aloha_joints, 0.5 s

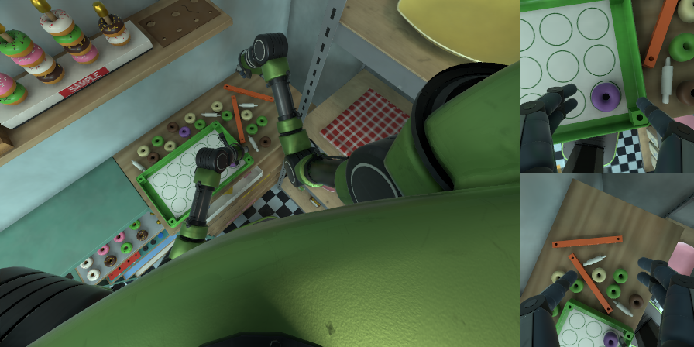R joints 2 19 105 20 -83 125, 652 -234 217, 27 -23 -93, -64 -77 0, 86, tips 0 -52 145, 12 51 146, -12 51 147. L joints -35 -6 108 21 -63 119, 449 -41 62, 35 3 -93, 8 -100 0, 84, tips 0 51 145, 12 -50 147, -12 -50 147. Torso joints 690. Base. Camera 83 -21 848, 31 -12 -94, -37 -93 0
[-0.610, -0.097, 1.883, 0.370, -1.096, 2.080, 0.67, 0.000, 0.051, 0.145, 0.012, -0.050, 0.147, -0.012, -0.050, 0.147, 0.034, 0.330, 1.825, 0.348, -1.453, 2.187, 0.68, 0.000, -0.052, 0.145, 0.012, 0.051, 0.146, -0.012, 0.051, 0.147, 0.690, 0.000, 0.000, 0.000]

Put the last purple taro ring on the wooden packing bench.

[-0.611, -0.100, 1.774, 0.392, -0.999, 2.027, 0.32, 0.000, 0.029, 0.145, 0.012, -0.027, 0.147, -0.012, -0.028, 0.147, 0.034, 0.330, 1.825, 0.348, -1.453, 2.187, 0.68, 0.000, -0.052, 0.145, 0.012, 0.051, 0.146, -0.012, 0.051, 0.146, 0.690, 0.000, 0.000, 0.000]
